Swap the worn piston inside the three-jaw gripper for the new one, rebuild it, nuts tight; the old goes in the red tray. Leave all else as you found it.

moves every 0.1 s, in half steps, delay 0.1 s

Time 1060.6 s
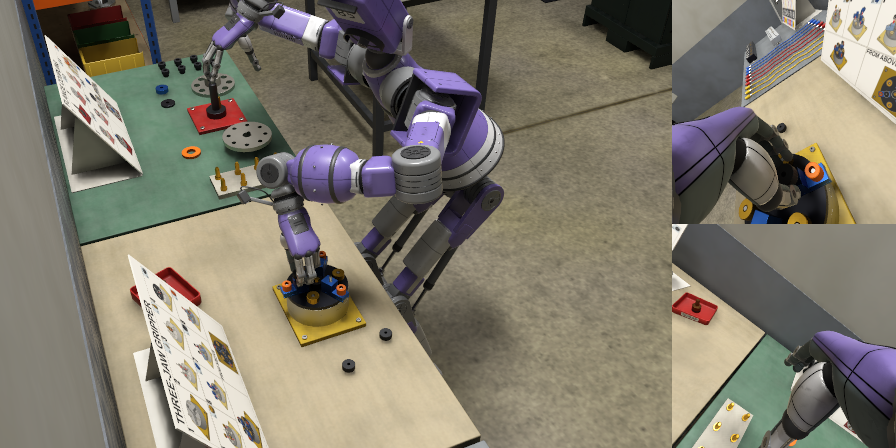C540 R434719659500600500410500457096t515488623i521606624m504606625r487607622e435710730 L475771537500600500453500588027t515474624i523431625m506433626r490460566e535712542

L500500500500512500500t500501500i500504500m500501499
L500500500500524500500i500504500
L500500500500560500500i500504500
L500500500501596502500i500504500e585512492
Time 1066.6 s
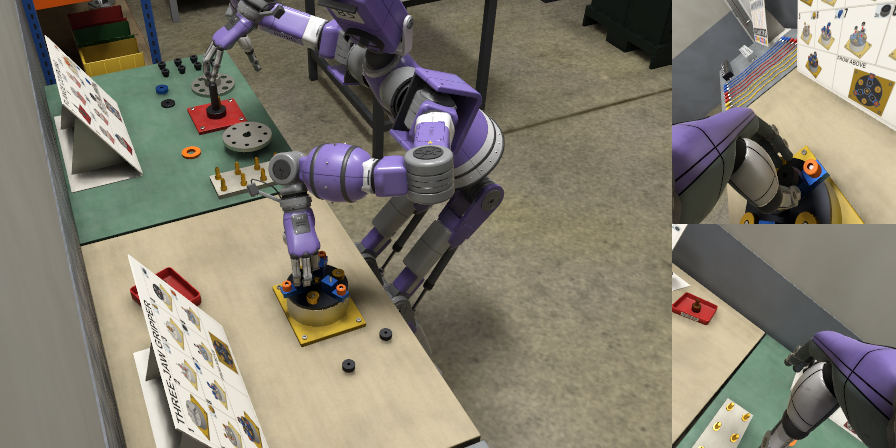C540 R434719659500600500410500457096t515488623i521606624m504606625r487607622e435710730 L475771536498600501464499593032t515476624i524430625m506430625r490460566e538712541

hold
hold
L500500500500502500500t500499500i500502500m500502500
L500500500500504500500t500497500i500504500m500504500
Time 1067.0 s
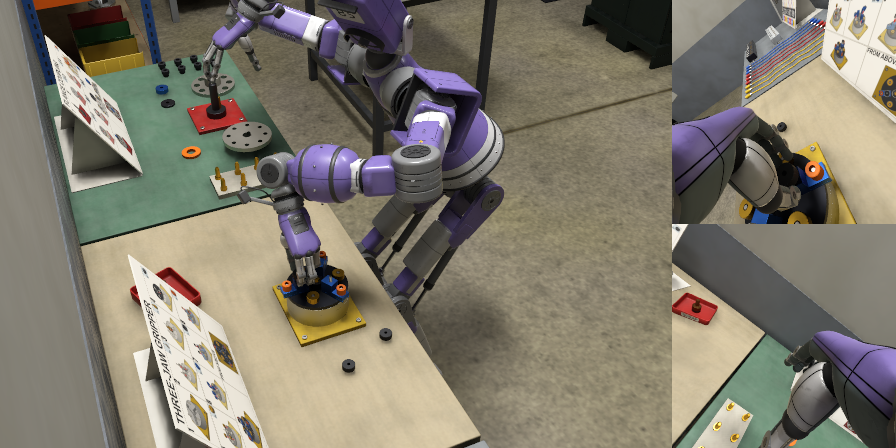C540 R434719659500600500410500457096t515488623i521606624m504606625r487607622e435710730 L475771537500600500453499588032t515476624i524430625m506430625r490460566e535712542

L500500500500506500500i500504500m500504500
L501500502500508500500t500497500i500504500m500504500
L501500502500514500500t500497500i500504500m500504500
L500500500500524500500i500504500m500504500
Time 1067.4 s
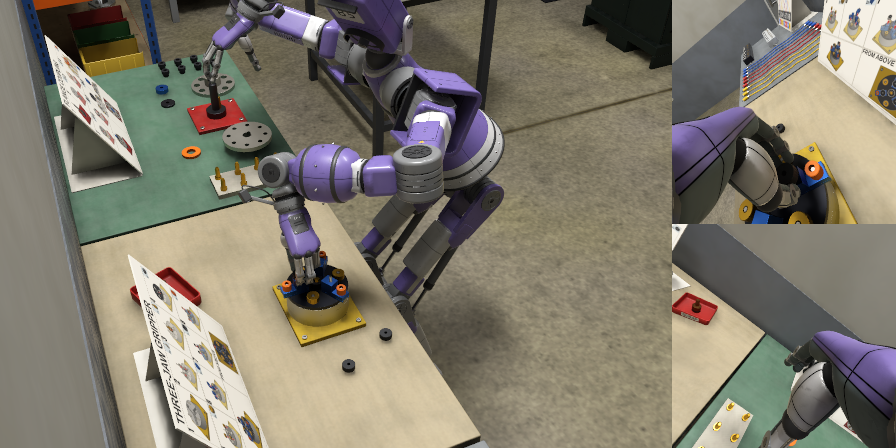C540 R434719659500600500410500457096t515488623i521606624m504606625r487607622e435710730 L475771537500600500456500590025t515474624i524434625m506434625r490460566e536712542

L502500499500560500500t500502500i500504500m500499500e551502493
L502500499500596500500t500495499i499502499m500502499
L503500500500618500500t501480494i499508497m500509496r500500498
L501502502500622500500t503467488i498514495m499515493r500500497
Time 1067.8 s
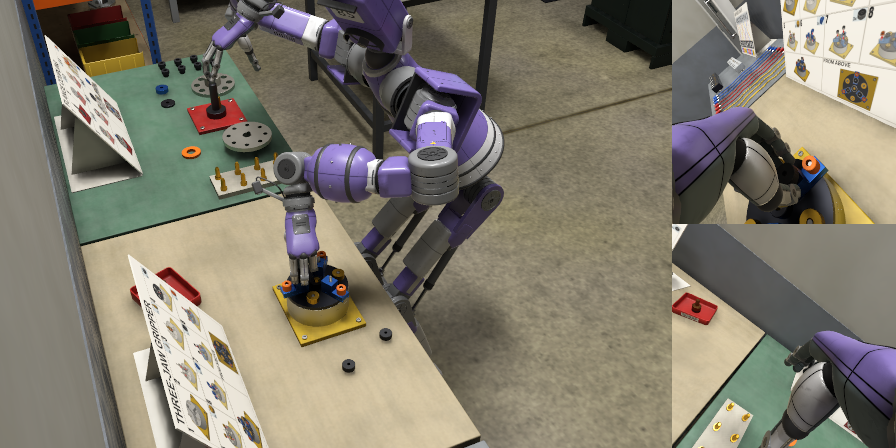C540 R434719659500600500410500457096t515488623i521606624m504606625r487607622e435710731 L475771537500600500494500600023t515474624i524437625m506436625r490460566e545713540

L500500500501620502500t503466486i498517494m499516493
L500500500501616502500m499516493r500500497
L500500497501610502500i497517494m500517493r500500497
L500500497501604502500
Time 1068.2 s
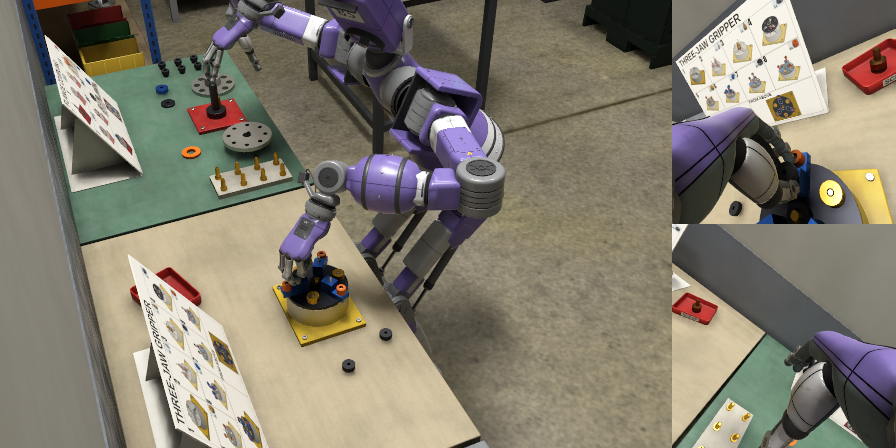C540 R434719659500600500410500457096t515488623i521606624m504606625r487607622e435710731 L475772537501600500571499570018t516470624i525438625m505437624r490459562e567721541

L500500497501600502500t502467486r500500497
L499502498501594502500
L499502498501594502500
L499502498501598502500r500499498
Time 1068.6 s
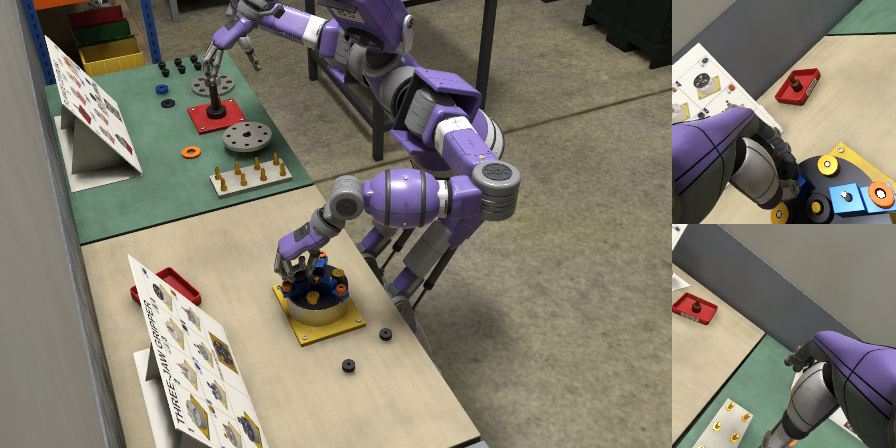C540 R434719659500600500410500457096t515488623i521606624m504606625r487607622e435710731 L475771537501600500600499507018t517470624i525438625m506438625r490459559e573724543

L499502498503600500500
Re500502500 L499502498502604499500e425476485
L499502498502614499500r500499499
L500500497500620500500
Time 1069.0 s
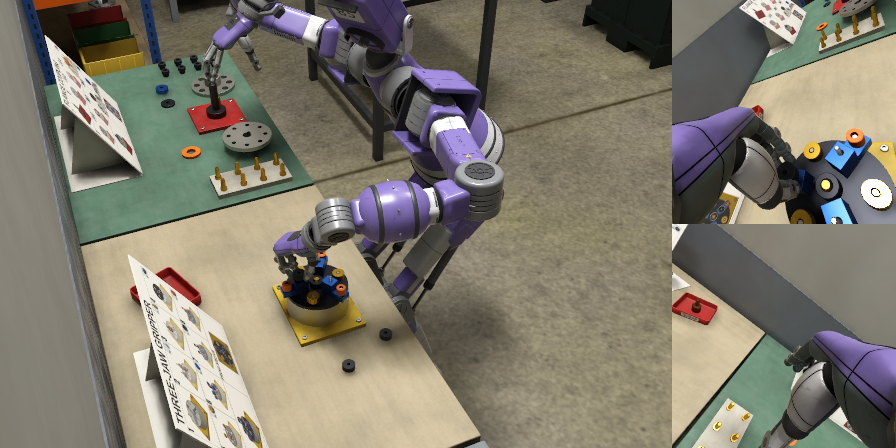C540 R434719659500600500410500457096t515488623i521606624m504606625r487607622e435710730 L475772537500600499580499440018t517470624i525438625m506438625r490458557e563721541

L500502500502624499500e378486499
L500502500500622497500
Re500500500 L497502500500622497500e382484519
L497502500499624498500
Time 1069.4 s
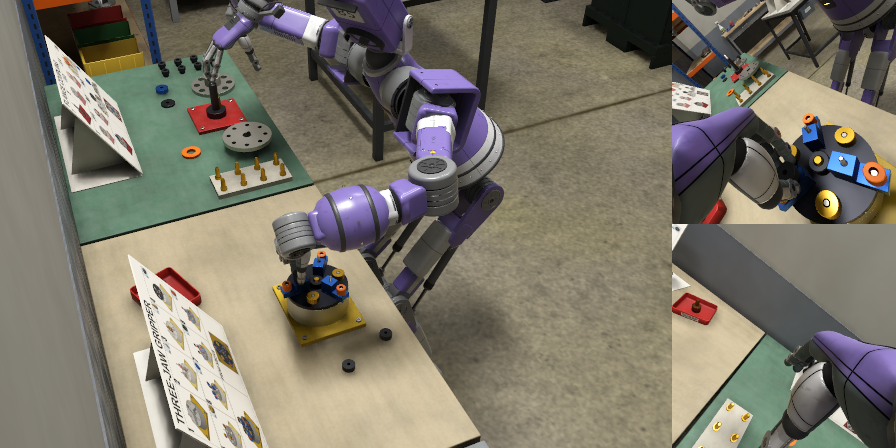C540 R434719659500600500410500457096t515488623i521606624m504606625r487607622e435710730 L475771537499600499508499400018t517470624i525438625m506437625r490458556e540718540

L499502498499624498500e413488525
L500502500499624498500e434482523
L497502500499626498500e453474521
L497502500498604497500e472472517
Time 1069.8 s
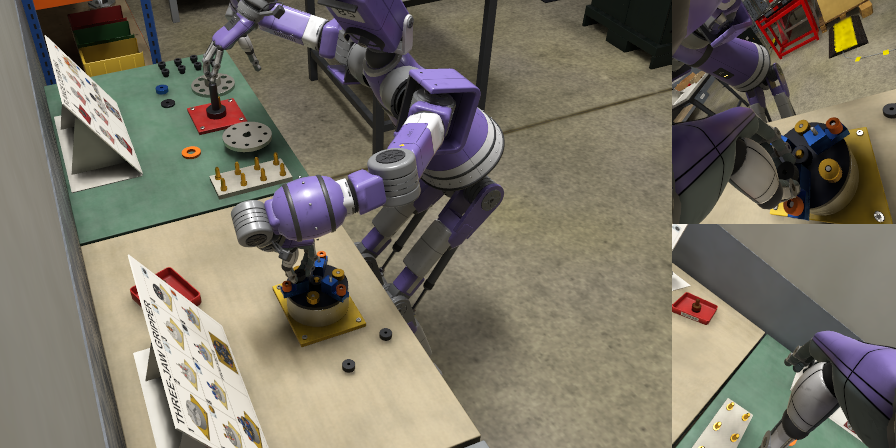C540 R434719659500600500410500457096t515488623i521606624m504606625r487607622e435710730 L475772537498600500429499429018t517470624i525438625m506437625r490458556e523715544

L499502498498558497500
L499502498
Lt501468486m499517492r500499499
hold
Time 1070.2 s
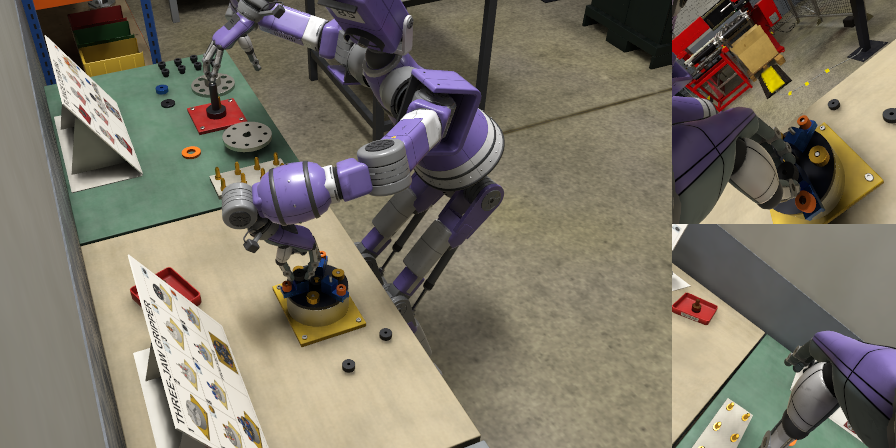C540 R434719659500600500410500457096t515488623i521606624m504606625r487607622e435710730 L475771537500600500405500470018t517470624i525438625m506437625r490458556e519711546

L500500500500498500500t500481494i498510497m499510496
L500500500500494500500t500498500i500501500m500501500r500501501
L500500500500488500500t500501500i500499500m500499500
L500500500500478500500t501501500i500498500m501499500
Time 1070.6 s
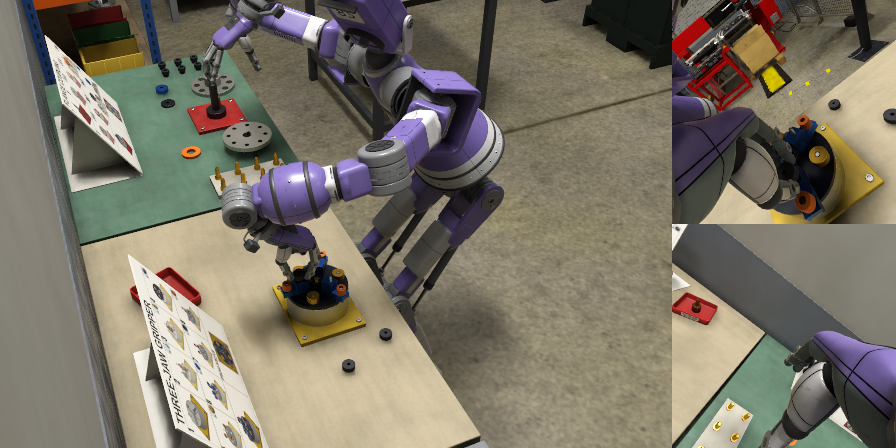C540 R434719659500600500410500457096t515488623i521606624m504606625r487607622e435710730 L475771537500600500405500468019t516471624i525437625m506437625r490457556e519711546

L499498498500454500500t501501500i500498500m500498500
L499498498500418500500t501502500i500498500m500498500e515508493
L500498500500390500500t500505500i499495500m500495500r500501503
L500500500500380500500t499504500m500495499r500501505
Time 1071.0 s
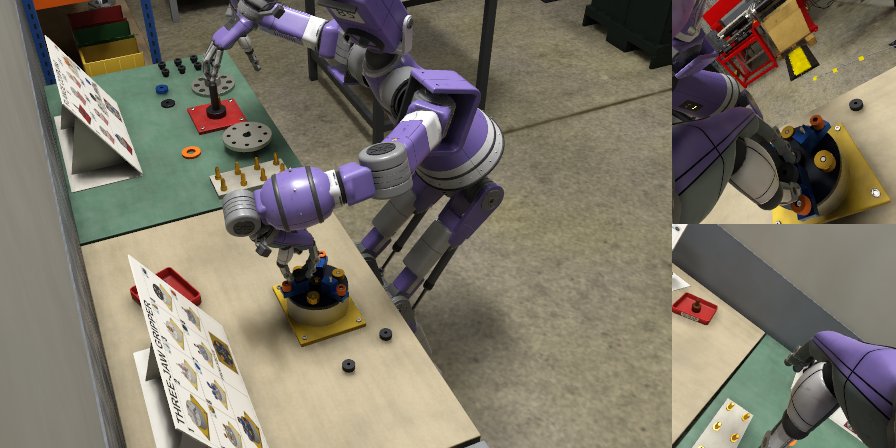C540 R434719659500600500410500457096t515488623i521606624m504606625r487607622e435710730 L475771537500600500421499439024t516473624i525435626m506433626r490458556e521713546

L500500500501378502500t499502500m500497500r500501505e578508477
L500498500501378502500i499499500r500501506
L501498502501378502500m500501500e613504482
L503498500501380502500r500500503
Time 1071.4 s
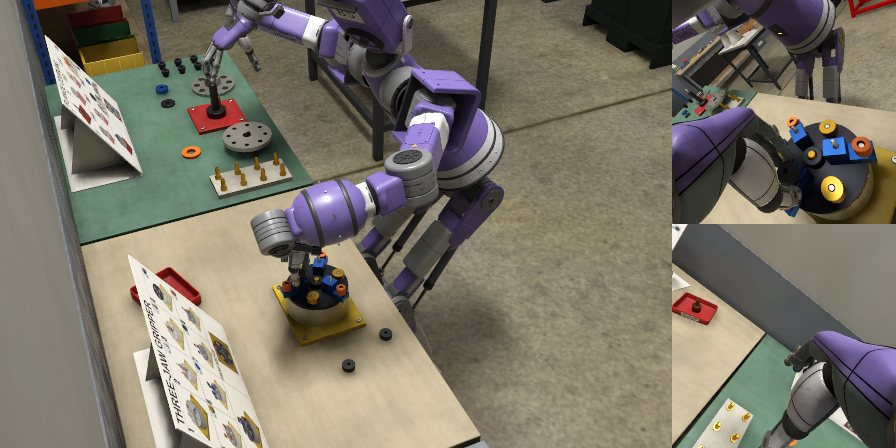C540 R434719659500600500410500457096t515488623i521606624m504606625r487607622e435710730 L475771537500600499494499400032t516477624i524430625m506429626r490459562e535715541

L501500502501378502500r500500502
L500500500501376502500
L500498500500384503500
L500496503500392503500
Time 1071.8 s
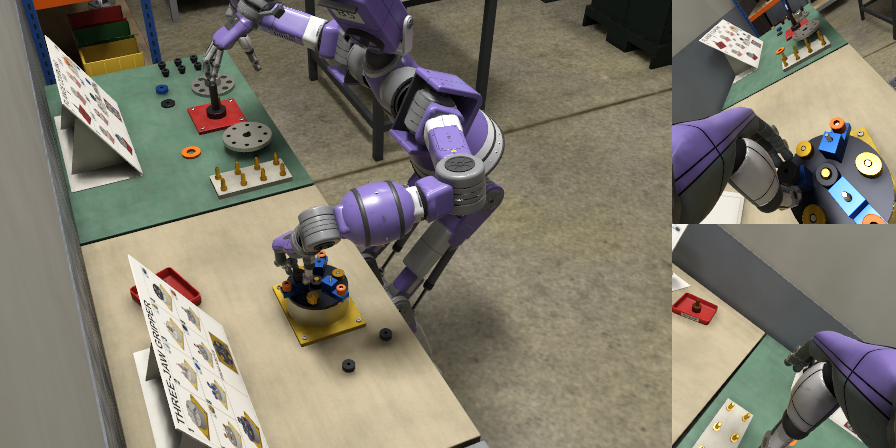C540 R434719659500600500410500457096t515488623i521606624m504606625r487607622e435710730 L475771537502600499572498431032t516477624i524430625m506430625r490460566e558718540

L498496504500400503500
L500498503500402503500
L500500500500404503500
L500500500500402500500
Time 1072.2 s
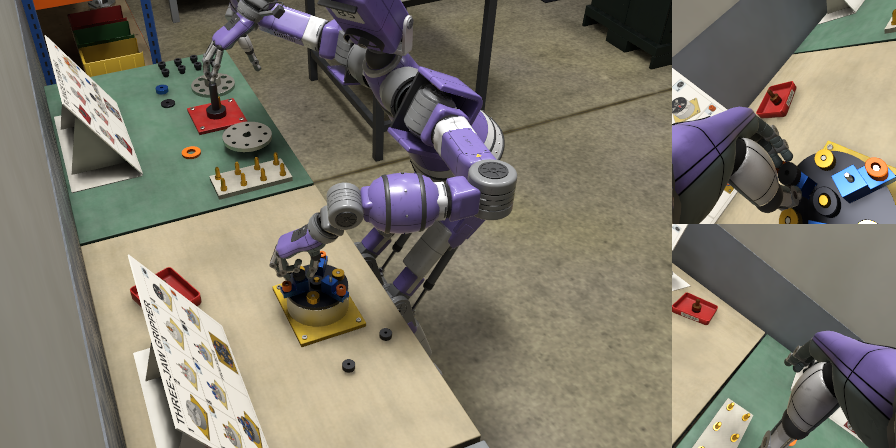C540 R434719659500600500410500457096t515488623i521606624m504606625r487607622e435710730 L475771537501600500600499497032t516477624i524430625m506430625r490460566e572723543

L498500501500400500500
L498500501500396500500
L500500500500390500500
L499500498499382498500e406458484
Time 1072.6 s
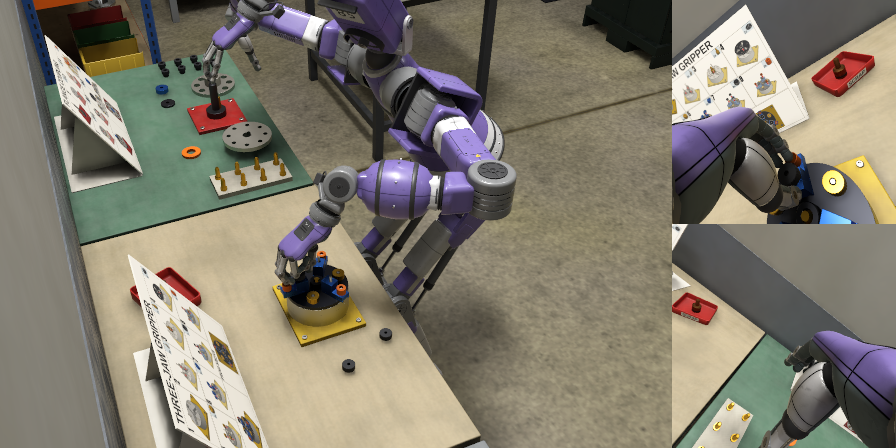C540 R434719659500600500410500457096t515488623i521606624m504606625r487607622e435710730 L475771537501600501578499563032t516477624i524430625m506430625r490460566e569722542

L499500498499378498500
L497500500499376498500e375454499
L500504500499376498500
L500504500498386497500e397478512
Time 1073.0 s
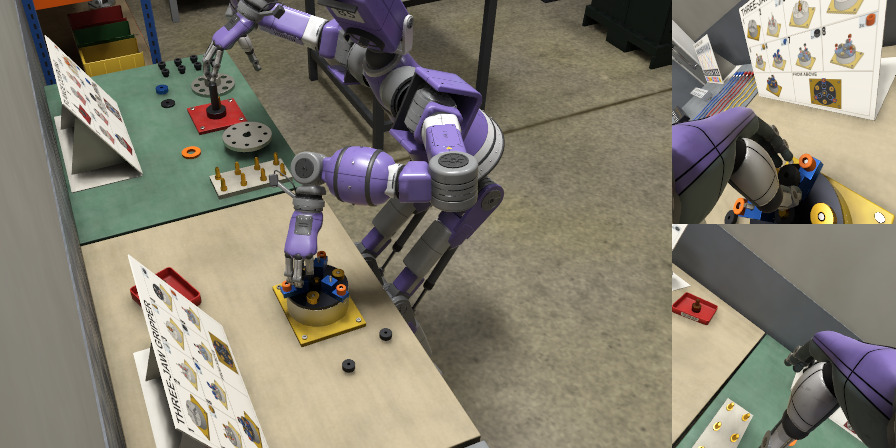C540 R434719659500600500410500457096t515488623i521606624m504606625r487607622e435710730 L475771537499600501504499600032t516477624i524430625m506430625r490460566e549714540

L501506502499426496500
hold
L501500502500494497500
hold
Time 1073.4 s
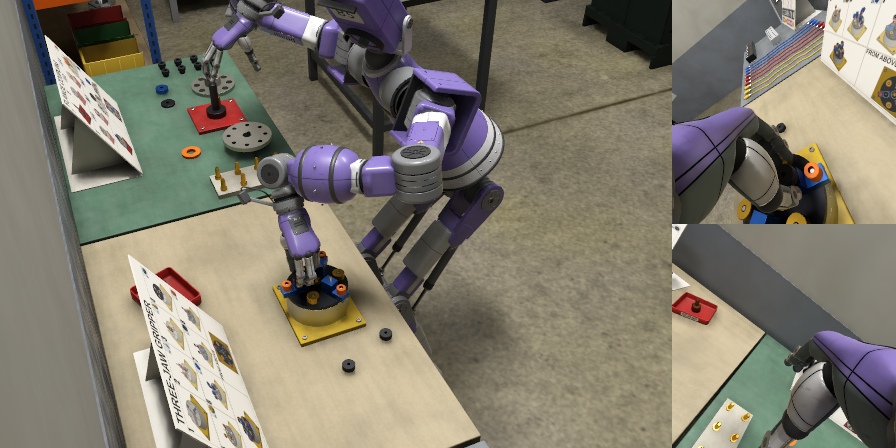C540 R434719659500600500410500457096t515488623i521606624m504606625r487607622e435710730 L475772537499600500453500588032t516477624i524430625m506430625r490460566e535712542

hold
L500500500500502500500t499497500i500503500m500503500
L502500499500506500500t499495500i500505500m500505500
L502500499500508500500i500505500m500505500
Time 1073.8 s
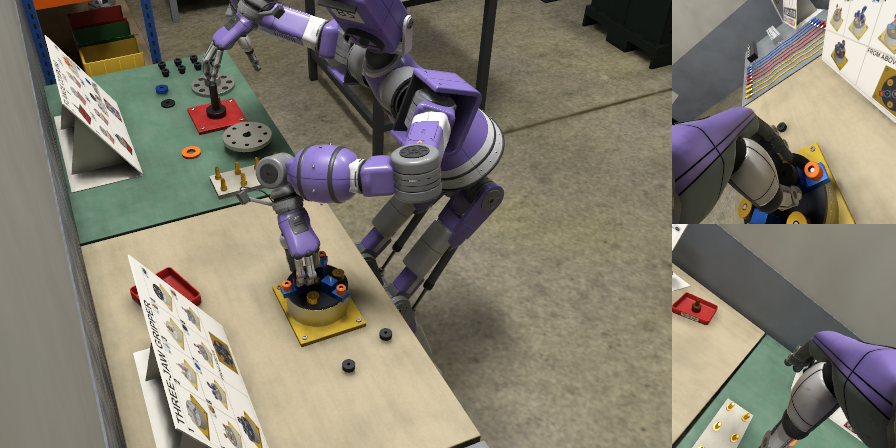C540 R434719659500600500410500457096t515488623i521606624m504606625r487607622e435710730 L475772537500600500452500588031t515476624i524431625m506431625r490460566e534712542

L500500500500508500500t500501500i500506500m500505500
L500500500500512500500i500505500m500505500
L500500500500524500500t500501500i500506500m500505500
L500500500502560499500i500506500m500499500e552502492
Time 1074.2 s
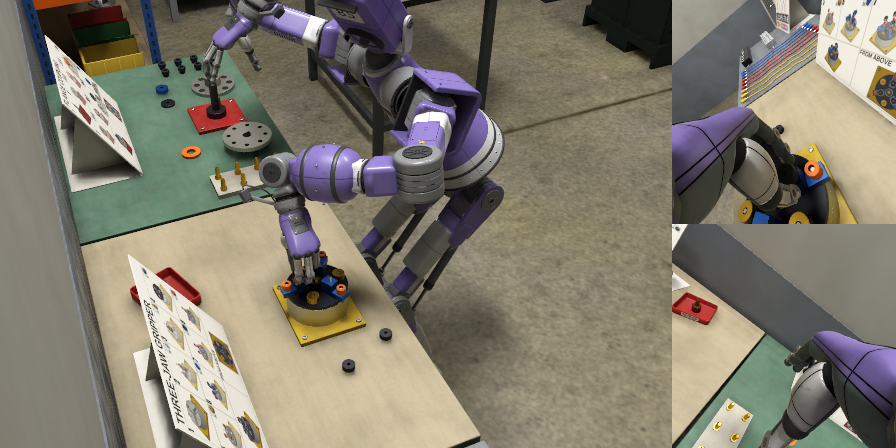C540 R434719659500600500410500457096t515488623i521606624m504606625r487607622e435710730 L475772537500600500458500591023t515475624i524438626m506437625r490460566e536712541

L500500500503596500500t500492499i500503499m500503499
L501502502501618502500t502478494i498509496m499509496r500500497
L503502500500622500500t503466487i497515493m499516493
L501500502500622500500t503465485i496518492m499517492r500500497
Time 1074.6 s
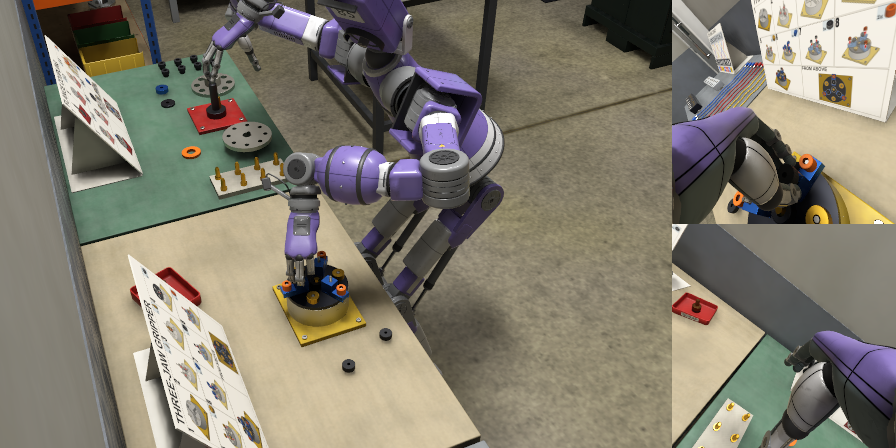C540 R434719659500600500410500457096t515488623i521606624m504606625r487607622e435710730 L475772537500600501515499599020t516474624i524439626m506438625r490460566e551715540

L500500500501618502500t502465485i496520492m499518491r500500497
L500500500500612503500r500500497
L502500499500604503500r500500497
L500500497501596502500t500466485i499521491m502516492r500500497
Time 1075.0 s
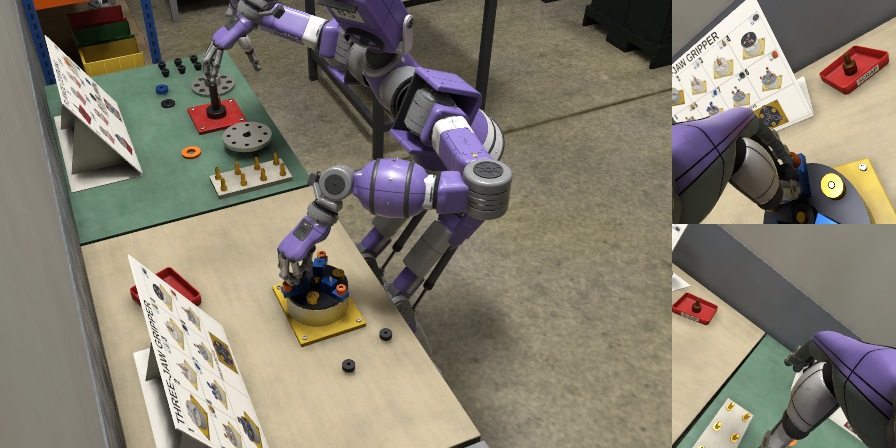C540 R434719659500600500410500457096t515488623i521606624m504606625r487607622e435710730 L475772537501600500584499555017t518471624i522439626m503440625r490460561e570723542

L500500497503594500500
L500500497501596502500t498466485r500499497
L500500497501598502500t497466485i495518492
L500500497501600502500
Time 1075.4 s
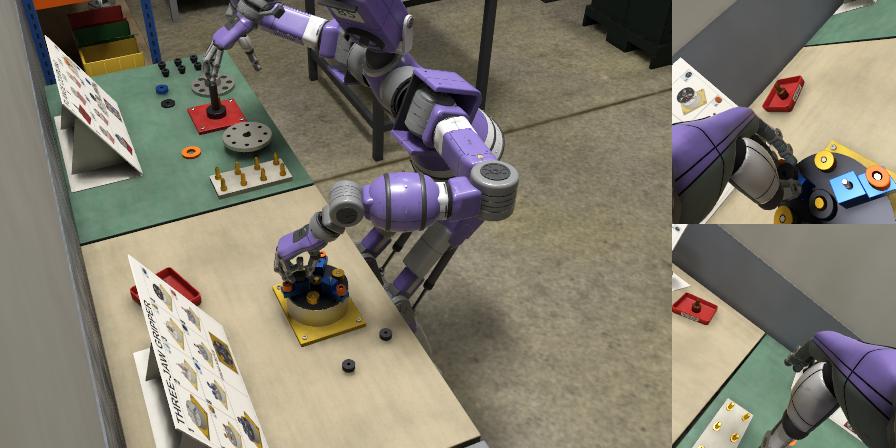C540 R434719659500600500410500457096t515488623i521606624m504606625r487607622e435710730 L475772537501600499599499490016t518471624i526441625m504440625r490459558e572724543

Re500502500 L499500496502604499500m501517492r500499499e422476485
L498500494502614499500
L496500495500622500500
L496500495500622500500e379484501
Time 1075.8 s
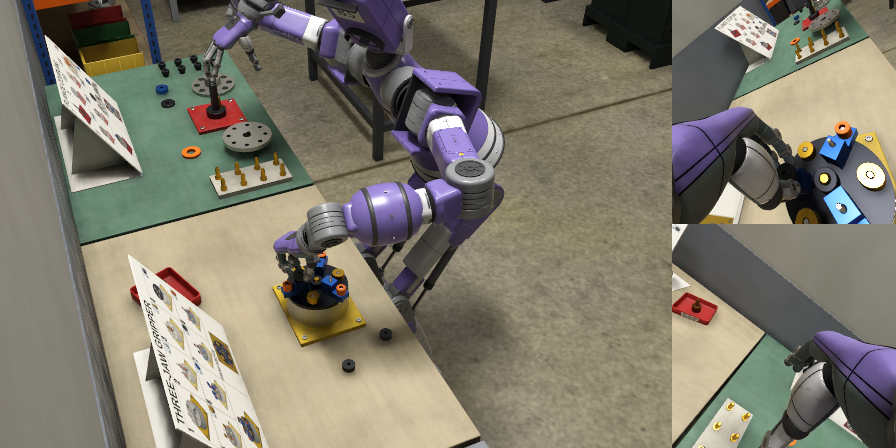C540 R434719659500600500410500457096t515488623i521606624m504606625r487607622e435710730 L475772537501600499566499425016t517471624i525440625m504439625r490458556e557720540

L495500497500624500500t497467486i495520492m501518491r500499500
L495500497499622498500e382486519
L496500498499624498500
L496500498499622498500e413488525
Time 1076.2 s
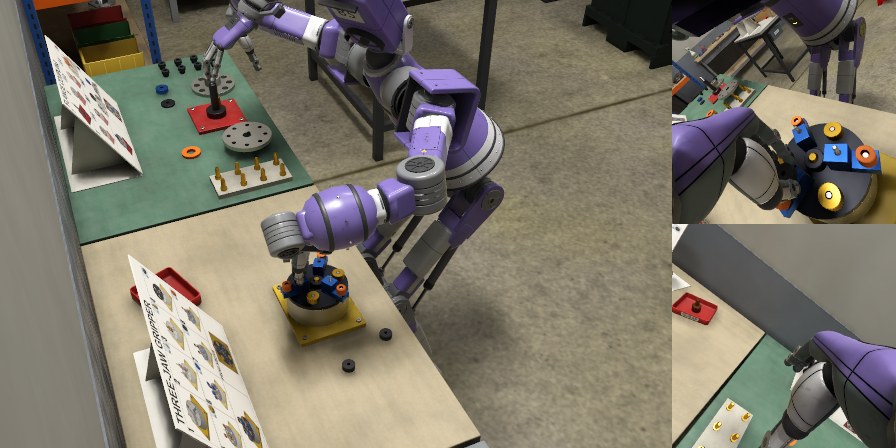C540 R434719659500600500410500457096t515488623i521606624m504606625r487607622e435710730 L476772537499600500485500401017t517471624i523439626m503439625r490457556e534717541

L496502498499620498500e432482523
L496502501499622498500e453472521
L496500501499600498500t497468486m502519490
L496500501499556498500e483484508
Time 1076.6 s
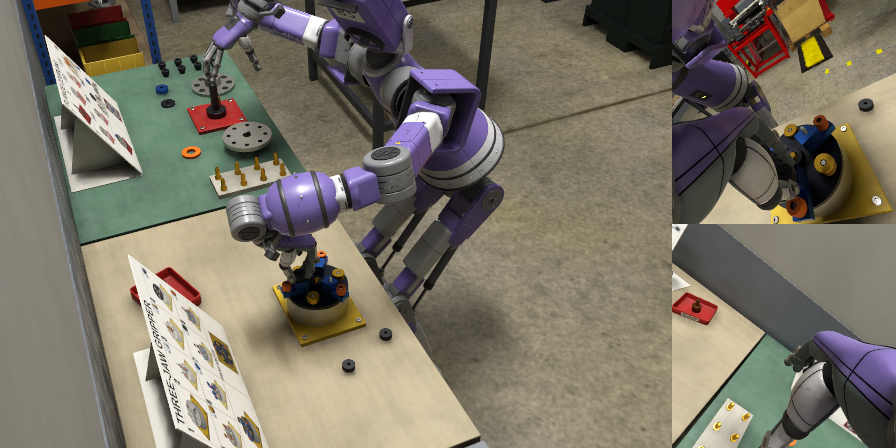C540 R434719659500600500410500457096t515488623i521606624m504606625r487607622e435710730 L476772537499600501415499447017t515471624i522440626m503439625r490457556e521714545

hold
hold
hold
L498500501500500500500
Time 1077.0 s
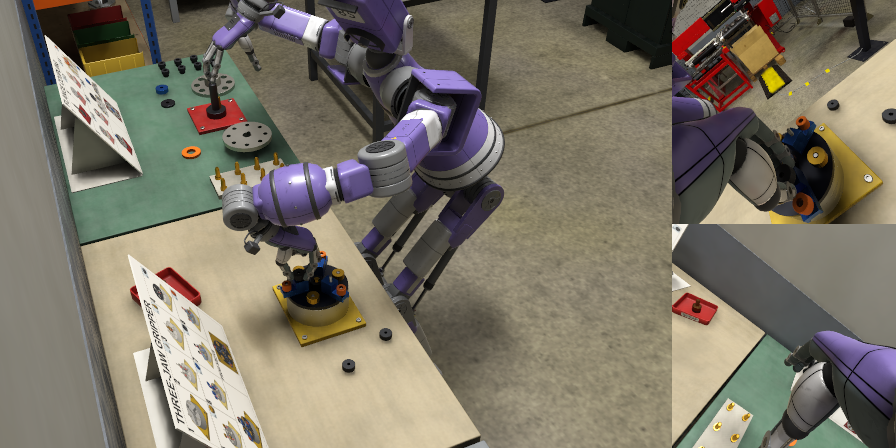C540 R434719659500600500410500457096t515488623i521606624m504606625r487607622e435710730 L476772536500600500405500470017t511471623i522441625m505437626r490457556e519712546

Lt503467487i498518492
hold
hold
L495498504498496501500t503477493i498511496m500514494
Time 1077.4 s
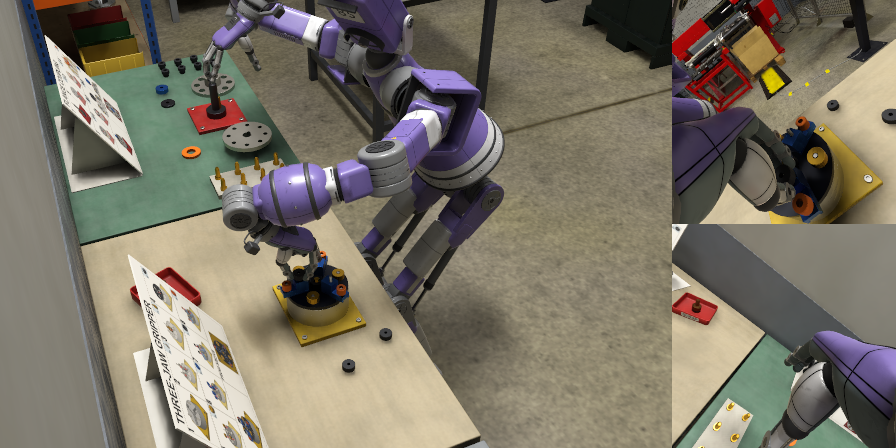C540 R434719659500600500410500457096t515488623i521606624m504606625r487607622e435710730 L476772536500600501405500470017t510472624i523442625m505437626r490457556e520712546

L494498505498490501500t501494499i499502499m500503499
L494496505500480500500t500501500i499499500m500499500
L495496504500466500500t500501500i499499500m500499500
L495496504500432500500t500502500i499499500m500499500e508506497
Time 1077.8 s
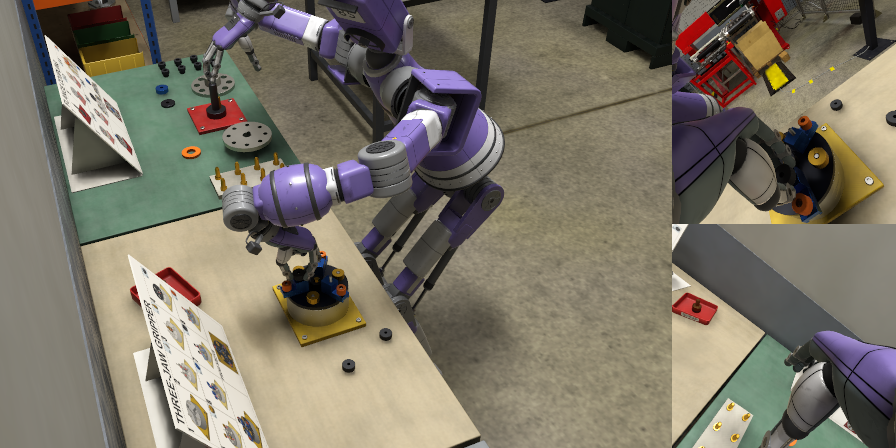C540 R434719659500600500410500457096t515488623i521606624m504606625r487607622e435710730 L475772536500600500407500464020t510472624i524440625m505435626r490457556e519712546

L497498502500398500500t500503499i499500499m500499499
L497498502500382500500t501506500i499493499m500495499r500501502e545510483
L498498501501378502500t503503501i499493499m501495499r500501505
L498498501501378502500t504501501i500493499r500501505e588504476
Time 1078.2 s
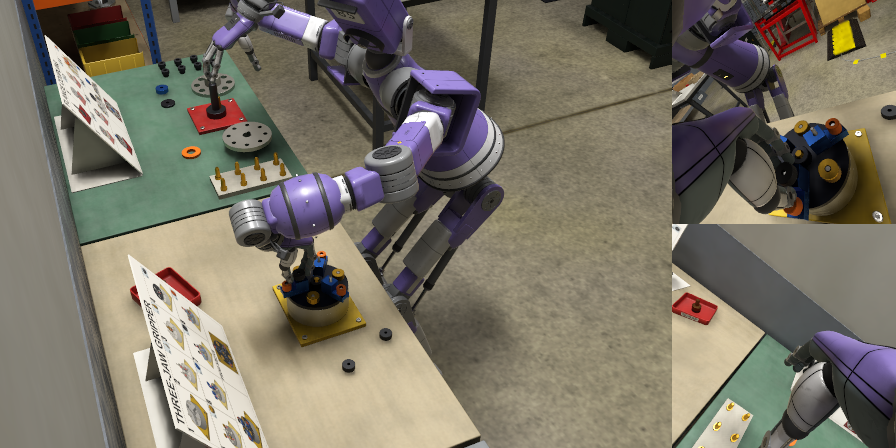C540 R434719659500600500410500457096t515488623i521606624m504606625r487607622e435710730 L475771537500600499445499416027t510476623i523434626m505432626r490457556e524714544

L503502500500380500500i501497500m501500500r500501506
L503500500500376500500t502499500i501500500m501501500r500501505
L502500499501376502500r500501504e622514493
L500500500501378502500
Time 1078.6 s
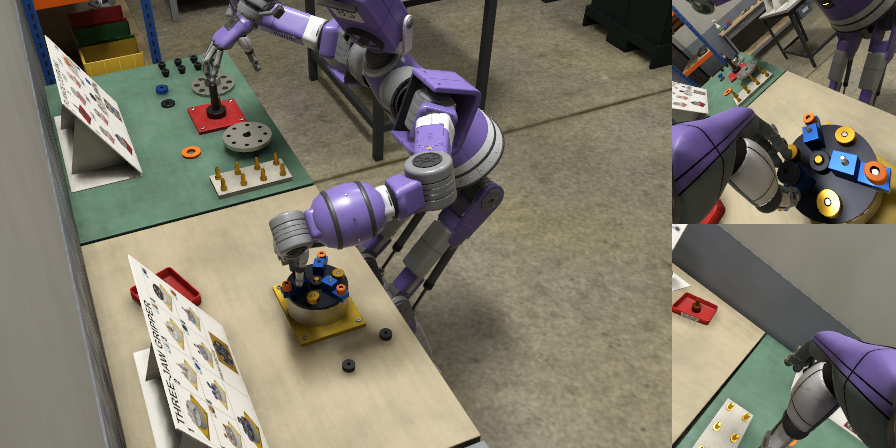C540 R434719659500600500410500457096t515488623i521606624m504606625r487607622e435710730 L475771537501600498528498404033t514477624i524429625m506430625r490459564e544716540

L501500502501378502500t501500500
L501500502501386502500
L500498500500396503500
L498500501500402503500
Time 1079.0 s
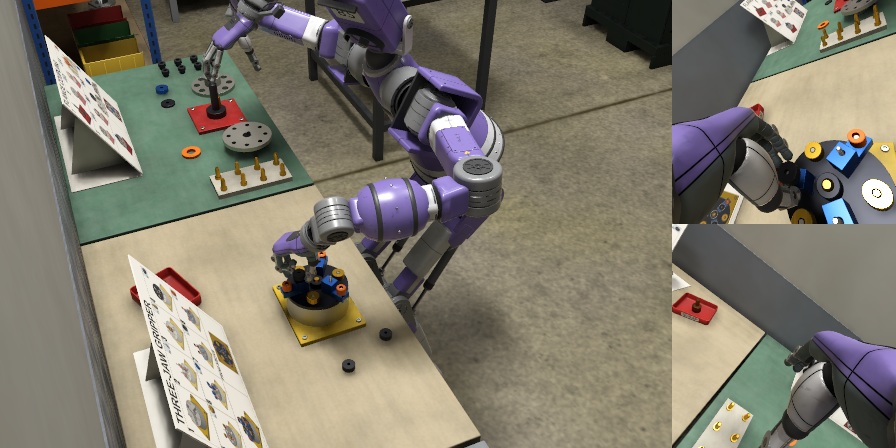C540 R434719659500600500410500457096t515488623i521606624m504606625r487607622e435710730 L475771537502600500590498457032t515477624i524430625m506430625r490459566e566720541

L500500503500404503500
L501498502498404501500
L500498500500400500500
L498500501500398500500
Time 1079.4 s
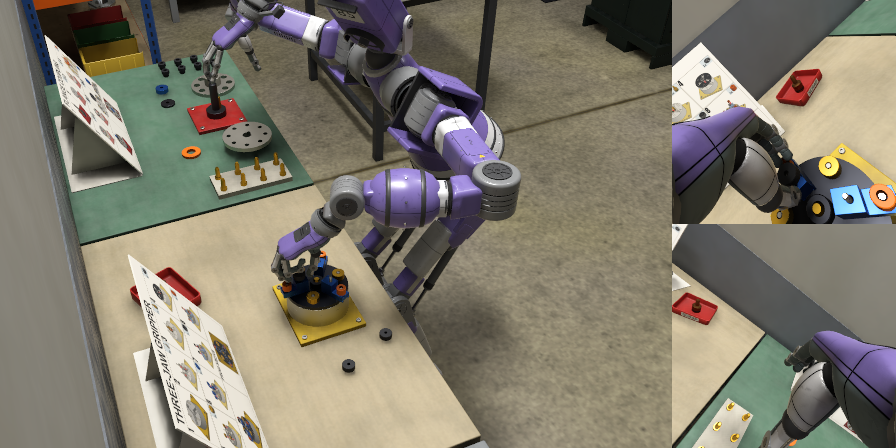C540 R434719659500600500410500457096t515488623i521606624m504606625r487607622e435710730 L475771537501600500597499524032t515476624i524430625m506430625r490459566e573724543

L497500500500394500500
L499500498500386500500
L500502500499380498500
L500502500499376498500e381456494
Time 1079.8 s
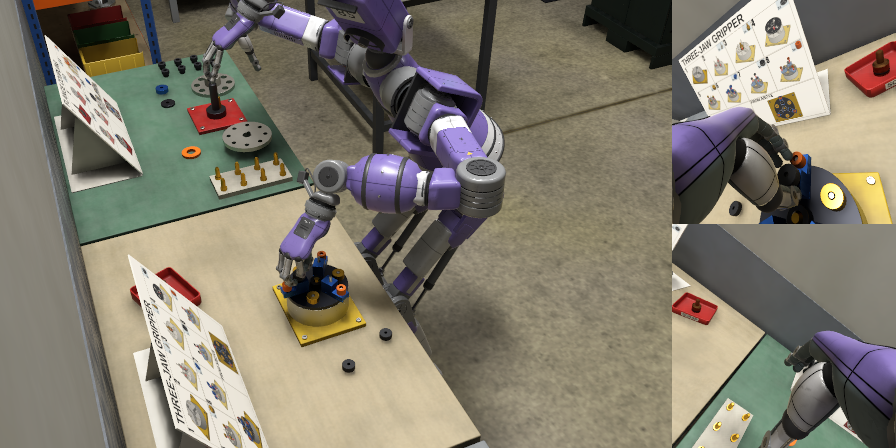C540 R434719659500600500410500457096t515488623i521606624m504606625r487607622e435710730 L475771537500600501554499584032t515476624i524430625m506430625r490459566e563719541

L500504500500378497500e377458505
L500504500499378496500
L501506502499406496500
L501502502499452496500
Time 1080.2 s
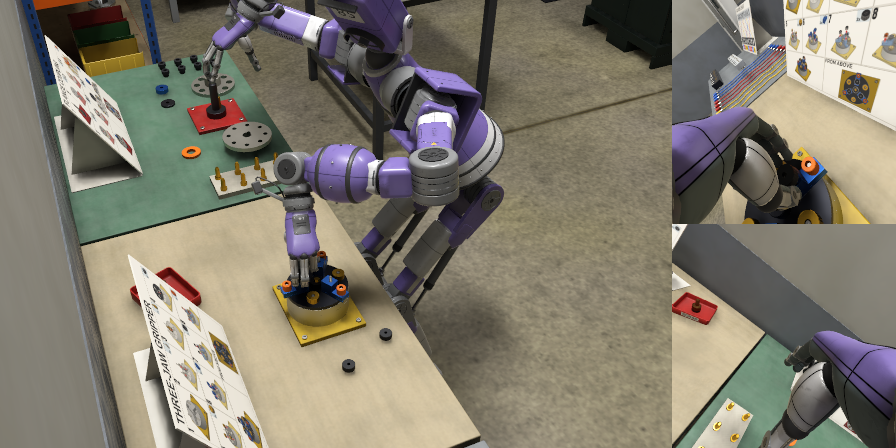C540 R434719659500600500410500457096t515488623i521606624m504606625r487607622e435710730 L475772537498600501472499596032t515476624i524430625m506430625r490459566e540712541

hold
hold
L501500502500500500500
hold
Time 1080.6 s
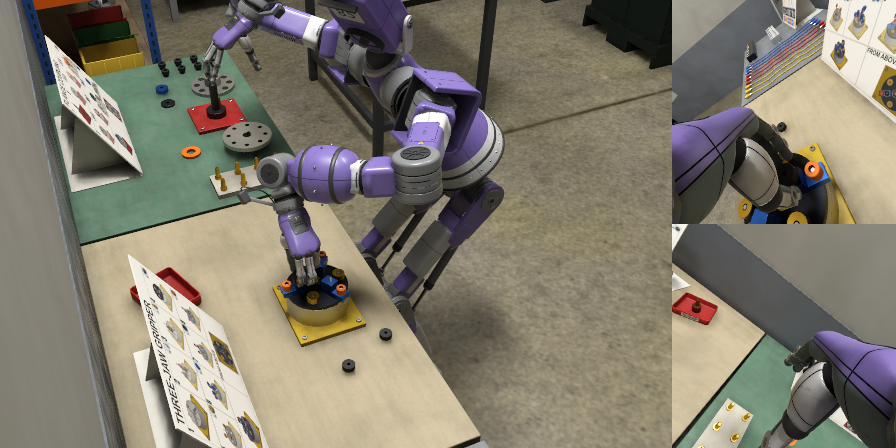C540 R434719659500600500410500457096t515488623i521606624m504606625r487607622e435710730 L475772537500600500452500588032t515476624i524430625m506430625r490459566e535712542

L500500500t500497500i500502500m500503500
L500502500500502500500t500495500i500504500m500505500e497490502
L500502500500504500500m500505500e501490502
L500500500500508500500t500496500i500504500m500505500e503498500
L500500500500510500500t500501500i500504500m500505500
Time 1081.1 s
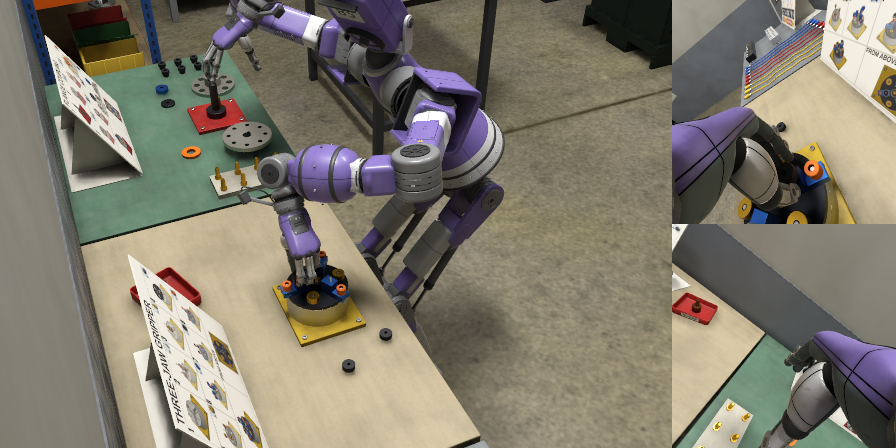C540 R434719659500600500410500457096t515488623i521606624m504606625r487607622e435710730 L475772537499600500453500589025t515473624i524433625m506434625r490459566e535711542

L500500500500514500500m500500499
L500500500500526500500i500504500m500500499
L502500499500560500500i500504501
L502500499500594500500t500499500i500499500
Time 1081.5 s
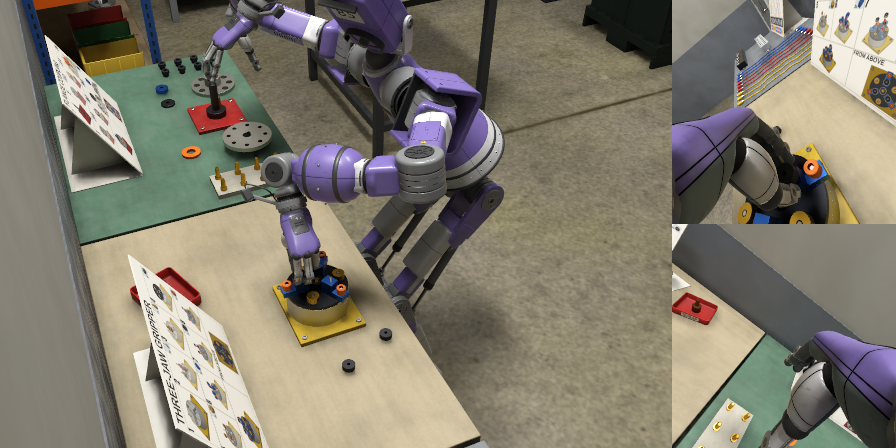C540 R434719659500600500410500457096t515488623i521606624m504606625r487607622e435710730 L475772537500600500464500593024t515474625i524437625m506435625r490459566e537712541

L502500499500612500500t501483496i499506498m500507498r500500499e603520495
L500500500500614500500t503469489i498513494m499513494r500500497
L498500501500616500500t504462483i497519492m499517492
L500500500501614502500r500500497
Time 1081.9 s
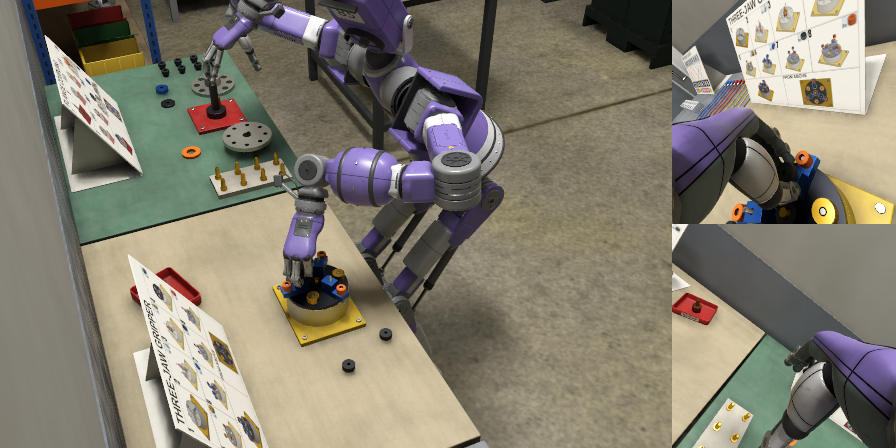C540 R434719659500600500410500457096t515488623i521606624m504606625r487607622e435710730 L475772537501600500535499594019t516471624i524437625m506437625r490459565e556716540

L502498499501610502500i497519492m499517492r500500497
L500500497501602502500t503464484
L499500498501600502500t502465484r500500497
L499498498501600502500i496518493
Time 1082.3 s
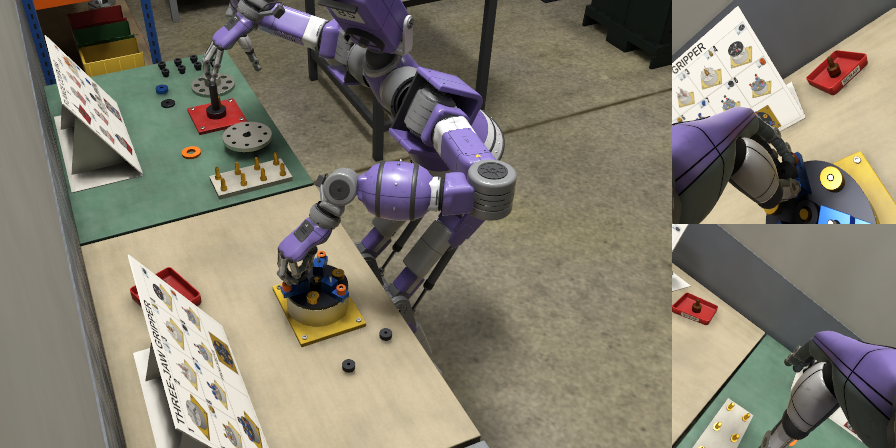C540 R434719659500600500410500457096t515488623i521606624m504606625r487607622e435710730 L475772537502600500590498544017t517470624i525439625m504438624r490459561e572723543

L499498496501596502500r500499497
L499498496501594502500
L498500497501596502500
L499500498501606502500t500465484r500499499
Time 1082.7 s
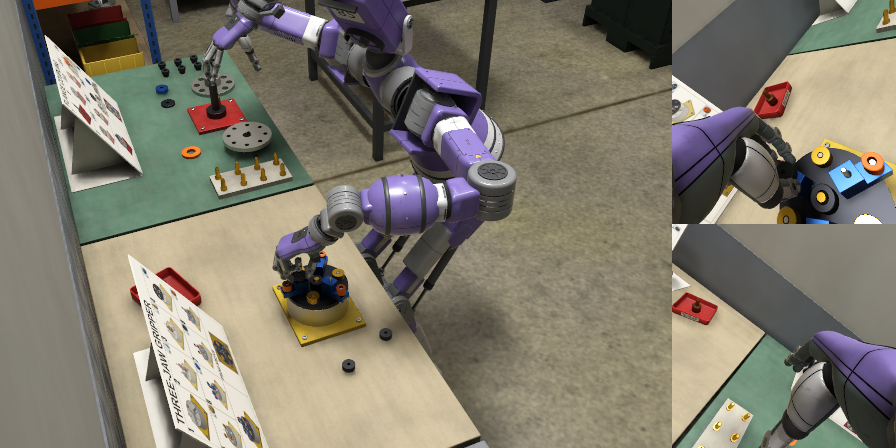C540 R434719659500600500410500457096t515488623i521606624m504606625r487607622e435710730 L475772537501600499597498477017t518470624i525439625m504438624r490459557e570723542

L499498498501610502500e412478488
L496498498503600500500
L496498498502586499500
L496498498500580500500t499465484i495519493r500499499
